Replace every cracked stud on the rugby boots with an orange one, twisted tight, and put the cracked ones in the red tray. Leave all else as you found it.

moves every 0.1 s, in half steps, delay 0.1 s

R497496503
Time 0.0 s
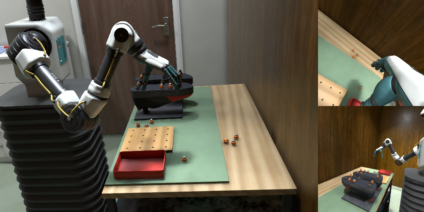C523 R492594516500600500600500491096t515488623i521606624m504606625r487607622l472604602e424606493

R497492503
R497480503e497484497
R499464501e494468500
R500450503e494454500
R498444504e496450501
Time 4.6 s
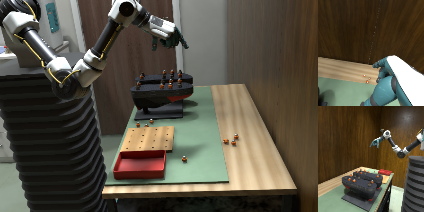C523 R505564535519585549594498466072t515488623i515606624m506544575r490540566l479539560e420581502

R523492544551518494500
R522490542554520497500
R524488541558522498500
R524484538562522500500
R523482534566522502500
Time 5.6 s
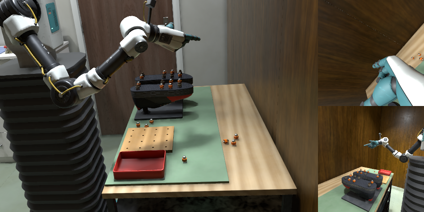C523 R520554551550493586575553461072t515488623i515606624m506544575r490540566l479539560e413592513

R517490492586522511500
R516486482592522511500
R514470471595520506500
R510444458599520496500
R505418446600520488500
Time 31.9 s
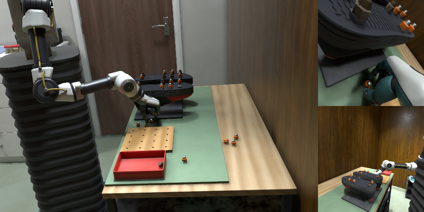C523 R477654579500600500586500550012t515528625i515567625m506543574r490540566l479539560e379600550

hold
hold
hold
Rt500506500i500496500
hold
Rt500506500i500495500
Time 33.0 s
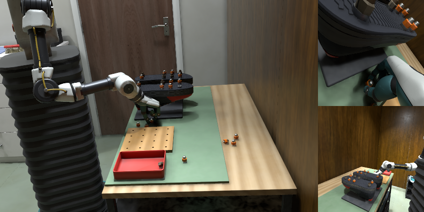C523 R477655579500600500586500550004t515534625i515562625m506543573r490541565l479539559e379600550

R501484501t501515495i502486496m500500497r500500497l501501497
R501458501t502514496m500500497r500500497l501500497
R500426503m500500497l500500498
R499396501m500500497r500500497l500500498
R500380503500492500500
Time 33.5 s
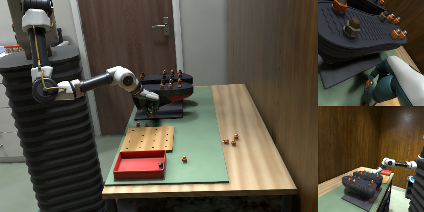C523 R477641579500600500586500550004t515534624i515562625m506544568r490540560l479539554e381597544

R501374504500478500500m500500497r500501497l500501498
R506382513499458501500
R514394525500440503500m500500497l500501498
R528418540500430503500m500501498r499501499
R543446559501428501500
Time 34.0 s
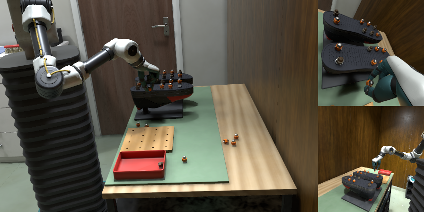C523 R480614583500600499560501580004t515534624i515562625m506544564r490541557l479541551e398583528

R559470568501428501500
R575484562500428500500r500502499l500501500
R584492545500430500500
R581494526500438500500
R570494512500446500500
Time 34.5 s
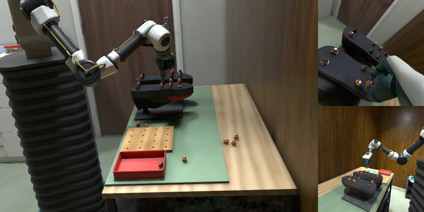C523 R497610595500600500506500600004t515534624i515562625m506545563r490543556l478542551e422588556

R564494504500452500500
R552496501500458497500
R538496500500468497500
R521496500499482499500
R507494502499492499500
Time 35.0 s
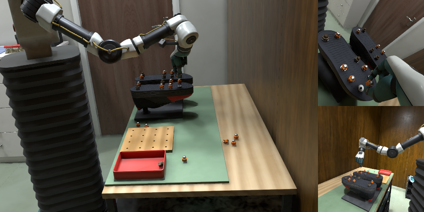C523 R512610596500600500468499595004t515534624i515562625m506545563r490543556l478542551e445570575

hold
R497496500
hold
hold
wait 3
R494496500
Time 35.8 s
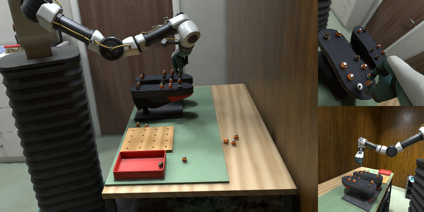C523 R513610596500600500467500595004t515534624i515562625m506545563r490543556l478542551e446569575

hold
hold
hold
R496508501
R494520500
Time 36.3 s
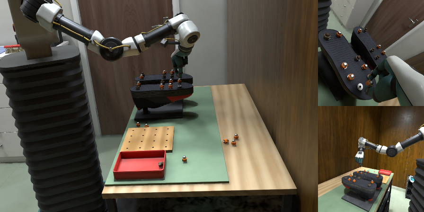C523 R512610595500600500467500595004t515534624i515562625m506545563r490543556l478542551e445570575

R493528501
R494528500
R496524501
R496520501
R496514501
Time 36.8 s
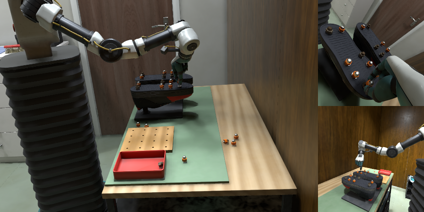C523 R512617595500600500467500595004t515534624i515562625m506545563r490543556l478542551e445571575

R496510501
R497504503
R497502503
hold
hold
Rt502507498i501493498
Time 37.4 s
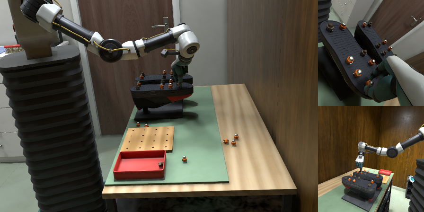C523 R512620595500600500467500595004t515534624i515561625m506545563r490543556l478542551e444571576

R497496503t500501500i500501500
R500496503t500498500i500502500
R501498504t500496500i500504500
Ri500504500
Rt500497500i500502500
Rt500498500m500500501
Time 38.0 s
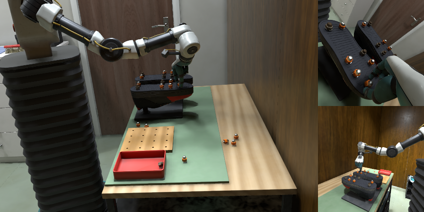C523 R512620596500600500467500595011t515529625i515566625m506545563r490543556l478542551e445571577

Rm500499505r500500503l500500503
Rm500500505r500498506l501498505
Rm500500504r500496505l500499503
Rm500500502r500498505l501498504
Rt500506500i500496500m500499506r500499505l501499505
Rl501499504
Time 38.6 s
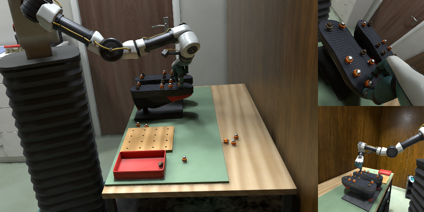C523 R512620596500600500467500595012t515528625i516566625m506544569r490540563l479540557e445571577

Rt500506500i500495500
Rt500500499i500495500
Rt500506498i500495499
Rt502518494i503484494m500500498r500500498l500500498
Rt504529489i505475489m500500497r500500497
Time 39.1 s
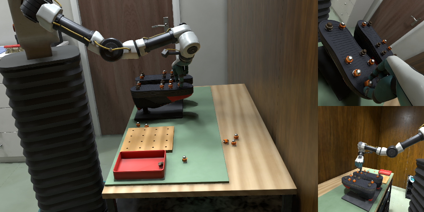C523 R512620596500600500467500595006t515532624i515561626m506543574r490540566l479539559e445571577

Rt504532486i505472486m500500497l501500497
R497494503500510500500t504532486m500500497r500500497
R497494503500528500500m500500497r500500497l501501497
R496496501500550500500m500500497r500500497
R496496501500566500500m500500497r500500497l500500498
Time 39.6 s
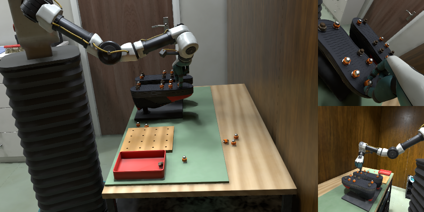C523 R512620596500600500486500599003t514533624i517560625m506544568r490540561l479540555e440576573

R496496501500574500500m500500497r500501497l500500498
R499496501500578500500
R499496501500582500500t508531486m500500497r500501498l500501498
R499496501499582499500
R499496501500580497500
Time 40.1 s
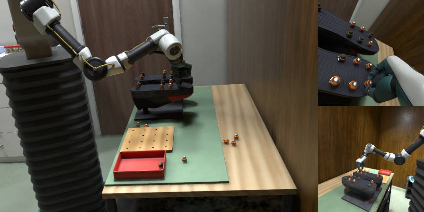C523 R512620596499600500554501584003t512534624i518560625m507544564r490541557l479541552e425589567

R499496501501580499500t509531486m500501499r499501499l500501499
R499496501500582500500
R499496501500582500500
R499496501499582499500t510531486r500502499
R499496501497580500500
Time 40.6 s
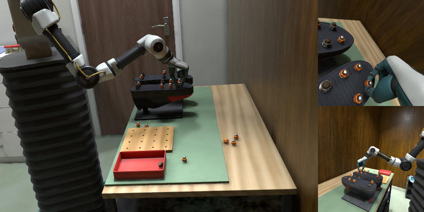C523 R512620595500600501594500533003t512534624i518560625m507545563r490542556l478542551e416596575

R497496503499580501500
R499496501499580501500
R497496500499580501500
R497494503497582500500
R497496503497582500500
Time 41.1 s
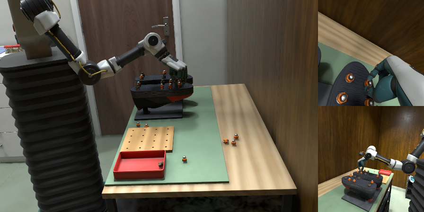C523 R512620595500600501592500461004t514533624i518560625m507545563r490543556l478542551e414597592

R497496503500580500500
R499494501500580500500t509532486
R499494501499582501500
R499494501499580501500
R499494501500576500500
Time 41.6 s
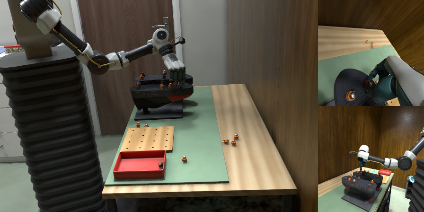C523 R512621595500600500536500407004t514534624i517560625m507545563r490543556l478542551e425587604

R499494501500572500500
R499494501501568501500t512532486
R497494500500562503500
R497494500500554503500
R497494500501548501500t515531486i503473487
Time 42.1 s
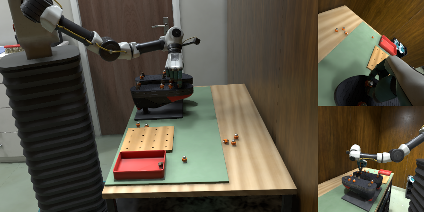C523 R513621596500600499479499402003t510534624i518560625m507545563r490543556l478542551e438573607

R497494500500540500500
R496494501500532500500t518532485
R493494501501524501500
R493494501501514501500
hold
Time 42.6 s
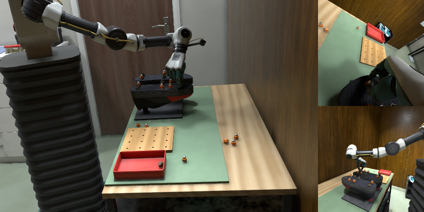C523 R513621595500600500455500411003t510534624i517560625m507545563r490543556l478542551e445563607

Rt518532485
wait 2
Rt510517495i501486495
R496492501500500500500t499500500i500499500
R496482501500492500500t500498500i500502500
R497470503500478500500t500496500i500504500
R498456510500460497500t502494500i500506500m500499503r500499502l500499501
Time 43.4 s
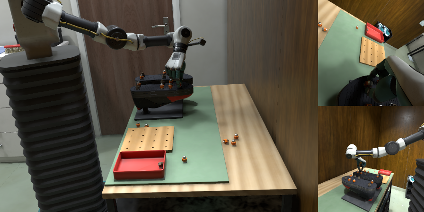C523 R513619595499600500459500409007t510531624i517562625m507545563r490543556l478542551e443566607

R497452524500450500500t503495500i499505500m500500506r500498505l501497503
R502460555500454500500t503498500i498502500m500499507r500499504l500498505
R508472580500468500500t502500500m500500506r500498506l500499503
R506484575499484499500t502500500m500500505r500499505l500500502
R506492554499496499500m500500502r500499504l501500502
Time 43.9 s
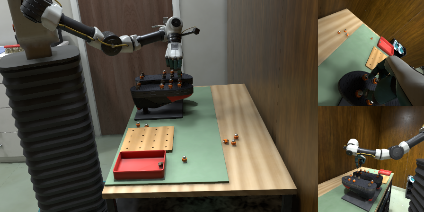C523 R514610608500600500493500400013t514527624i515567625m507543571r490541562l478539555e438568615

R503496530500502500500t501500500m500500502r500500502
R501496513r500500502l500500502
Rl500500502
hold
Rl500500502
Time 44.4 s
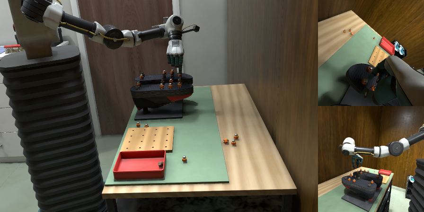C523 R515609613500600500493500400013t515527624i515566625m507543574r490540566l478539558e439565617

hold
hold
B496499501
B484497505
Rl501500500 B469495510
B458494513
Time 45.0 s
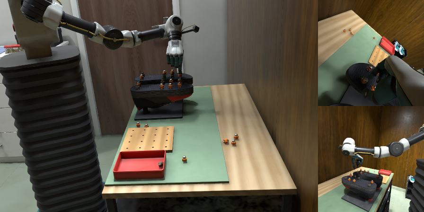C523 R513610613499600500494500400013t515527624i515566625m507543574r490540566l478539560e433566615

B454493514
B460493512
B472495508
hold
hold
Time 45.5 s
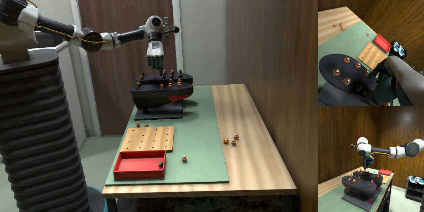C523 R492608608501600500498500400013t515527624i515566625m507543574r490540566l479539560e418565610

hold
hold
hold
hold
hold
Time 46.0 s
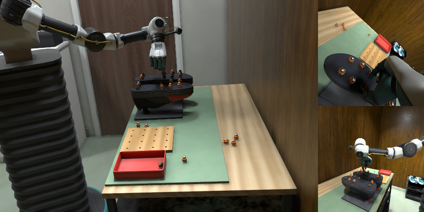C523 R495610610500600500498500400013t515527624i515566625m507543574r490540566l479539560e418565610

hold
hold
hold
hold
hold
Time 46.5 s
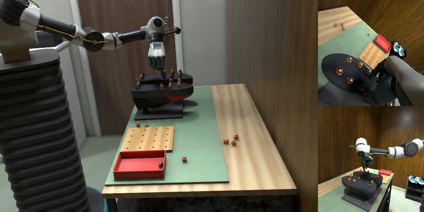C523 R494610610500600500498500400013t515527624i515566625m507543574r490540566l479539560e418565610

hold
hold
hold
hold
R496510501500508500500
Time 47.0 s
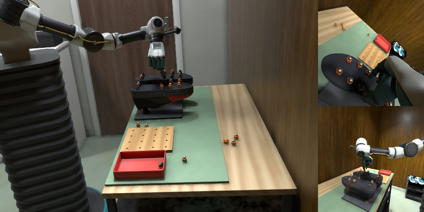C523 R494609610500600500498500400013t515527624i515566625m507543574r490540566l479539560e418565610

R493526501500514500500
R493534501500516500500
R496534501500514500500
R497528500
R496520501500504500500
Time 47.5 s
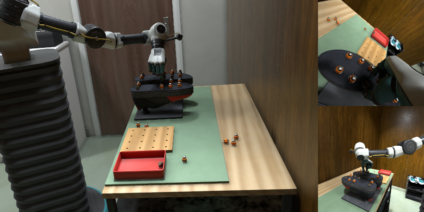C523 R493618610499600500487500401013t515527624i515566625m507543574r490540566l479539560e421561610

R496512501
R497504500
R497500500
hold
hold
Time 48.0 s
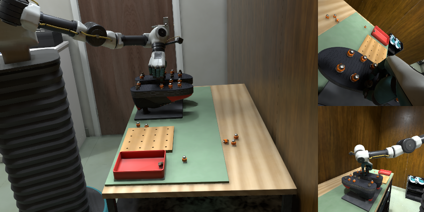C523 R493621610499600500486500401013t515527624i515566625m507543574r490540566l479539560e422559610

hold
Rt500505500i500496500
hold
Rt500505500i500495500
Rt500504500i500495500
Rt501500500i500499500
Rt501515495i502486495m500500499r500500498l500500499
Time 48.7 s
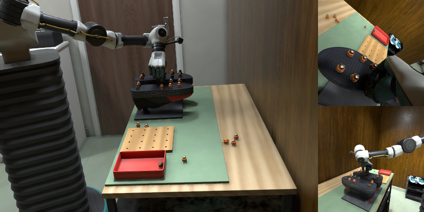C523 R493621610499600500486500401006t515531625i515562626m507543574r490540566l479539560e422558610

Rt503529487i505472486m500500497r500500497l500500497
Rt505539479i508463478
R497496500500490497500t505538480i507464479m500500497r500500497l501500497
R497494500500474497500i506464479m500500497r500500497l501501497
R496494501500462500500t504531486i506470485m500500497r500500497
R497494500500458500500m500500497r500500497l500500498
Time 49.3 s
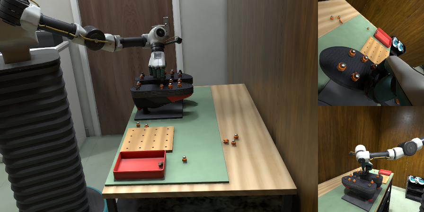C523 R493621610500600500498500400003t517534624i516560625m507544569r490540561l479540555e417567609

R499496501500458500500t501530486i505471486m500500497r500500497l500500498
R499496501499458499500t500528488i505473488m500500497l500500498
R500494500499460499500t499531485i506470485m500500497r500501497l500501498
R500494500499462499500t499534483i507466482m500500497
R501496501499462499500t499537480i508463478m500501498l500501499
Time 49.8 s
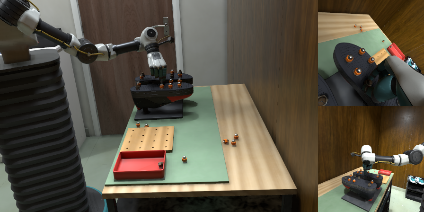C523 R493621610499600500534500406003t520534624i516560625m507544565r490541557l479540552e408579607

R501496501501464499500t498537480r499501499l500501499
R501494501501466499500
R501496501501470499500t498536481r499502499
R501496501499478499500
R500496500499488499500
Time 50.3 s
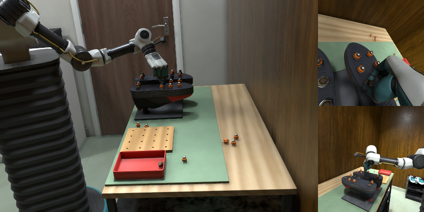C523 R493621610500600500559500419003t519534624i516560625m507545563r490542556l478542551e403584605

hold
hold
R500496500500478500500t501534483i507465481
R500496500500452500500t500529487i506470485
R499496499503432500500t500525489i505474488
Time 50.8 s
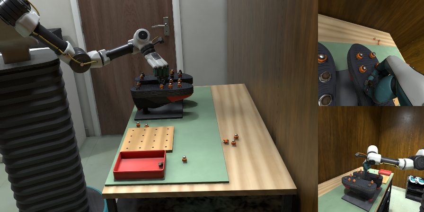C523 R493621610500600499571500430003t515534624i516560625m507545563r490543556l478542551e399587604

R499496499501422501500t500523491i504477490
R499496501500416500500t500521492i504479491
R499496501500416500500t500519493i502481492
R499496501501414499500t503518494i500483493
R499496499501414499500i501484494
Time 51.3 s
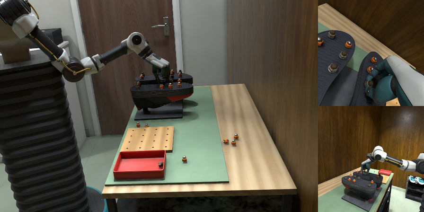C523 R494620610499600500600501494004t511533624i517560625m507545563r490543556l478542551e395594593

R499496499500414500500t504518494
R497496500500414500500t504518494i501485494
R499496501501414501500
R499496501501414501500t504517495
R500496500501414501500
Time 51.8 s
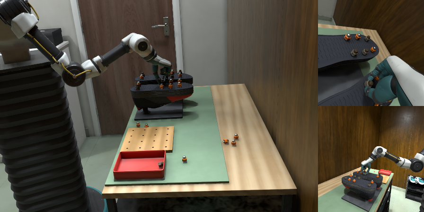C523 R494620610500600499580500559005t513532624i516560625m507545563r490543556l478542551e401594581

R499496501501414501500
R499496501501414501500
R497496503501416501500
R497496503501426501500
R497494503501438501500t499517494i503485495
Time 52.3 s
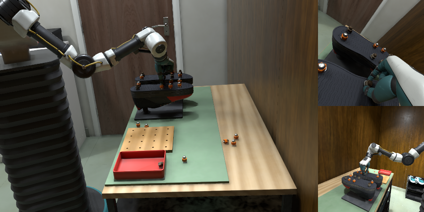C523 R494620610501600499510501600005t517532624i516560625m507545563r490543556l478542551e418580576

R497492503501450501500
R496490501501462501500
R496490501501478501500
hold
hold
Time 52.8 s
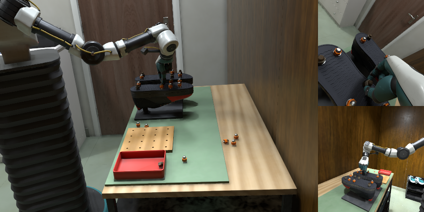C523 R494619610501600500476500597004t514533624i517561625m507545563r490543556l478542551e424572579

hold
R496470498500508500500t503513496i501486495
R493446493500518500500t502508498i500491497
R484448468500532500500t503506499i500493498
R473464441500544500500t502508498i501492498
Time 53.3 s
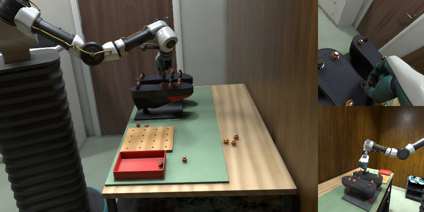C523 R493612609500600500484500599005t514533624i516561625m507545563r490543556l478542551e422576575

R464476422500554500500t502511497i502489497
R456496405501564501500t501513496i502488496
R451516390501574501500t502515495i502486495
R450528386501576501500t502516494i502484494
R450530386500578500500t502517494
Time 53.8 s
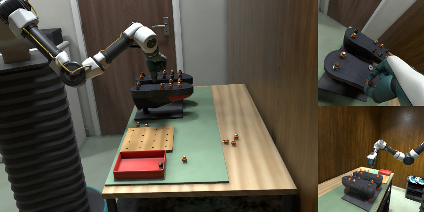C523 R485611588500600500533500595005t515533624i516561625m507545563r490543556l478542551e406587549

R453532386500578500500
R457532385500576500500t502516495
R467532387500574500500
R478530387500574500500
R490532385500574500500
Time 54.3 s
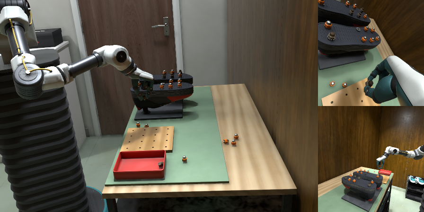C523 R472620554500600500589500546005t515533624i516561625m507545563r490543556l478542551e378570505

R500532381500576500500
R508532379500578500500
R515532380500578500500
R521532378500578500500
R523532379500578500500
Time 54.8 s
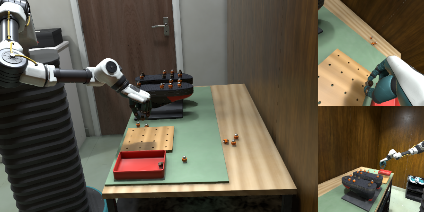C523 R474629522500600500598500479005t515533624i516560625m507545563r490543556l478542551e375564500

R524536378499580501500
R522544385499578501500
R517556403500574500500
R513568426500566500500
R508570458499546501500
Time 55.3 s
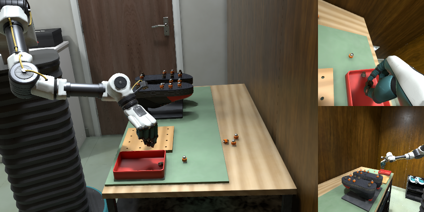C523 R479641492501600501563500422004t515533624i516560625m507545563r490543556l478542551e384580516

R502564490499520501500
R498546504
R497524508
R498508507t502514495i502486495
R498500504t501509497i501491497
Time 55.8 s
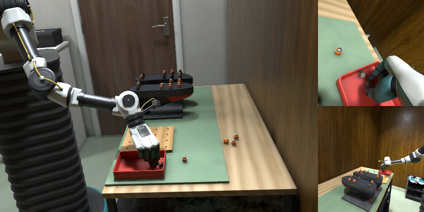C523 R480653488500600500551500414004t515533624i516560625m507545563r490543556l478542551e389585525

Rt501506498i501494498
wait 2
Rt501504499i501496499
R499494501t500501500i500499500
Rt500498500i500502500
R499488501t500497500i500504500
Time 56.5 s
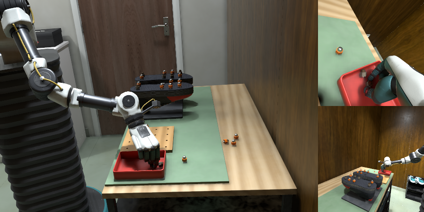C523 R480653488500600500551500414007t515531624i516562625m507545563r490543556l478542551e389585525

R499470501t500497500i500503500
R497450508500498500500m500500501r500500501l500500501
R487446542500482500500i499501500m500499505r500498504l500499504
R475450580500462500500t500499500m500498507r500499503l500499503
R465466607500450500500m499499507r500498506l501498505
